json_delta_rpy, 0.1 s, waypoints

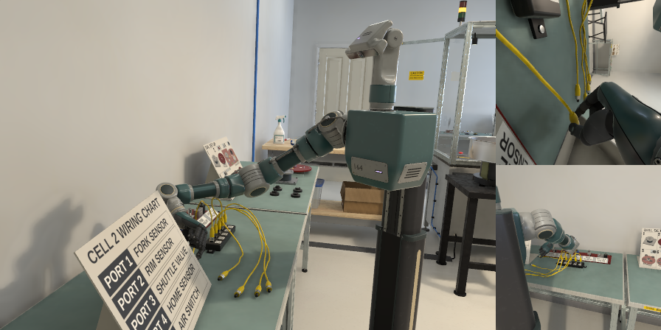R 552 -233 43, 38 59 -71, -84 54 0, 2, tips 15 35 124, 16 58 126, 6 45 62, -10 42 56, -22 42 51. Base. Camera 1014 788 535, -53 -83 -18, -85 53 3

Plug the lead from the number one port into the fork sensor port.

{"arm": {"position": {"x": -9.8, "y": -27.4, "z": 46.7}, "rotation": {"roll": -8.2, "pitch": 5.9, "yaw": -26.0}, "grip": 0.00, "thumb": {"thumb_x": 3.0, "thumb_y": 21.0, "thumb_z": -8.0}, "index": {"index_x": 4.0, "index_y": -20.0, "index_z": -8.0}, "middle": {"middle_x": -0.1, "middle_y": 0.0, "middle_z": -0.2}, "ring": {"ring_x": -0.1, "ring_y": 0.3, "ring_z": 0.0}, "little": {"little_x": 0.8, "little_y": -0.8, "little_z": 0.4}}, "base": {"forward": 0.1, "left": -0.1, "turn_left": 0.0}}
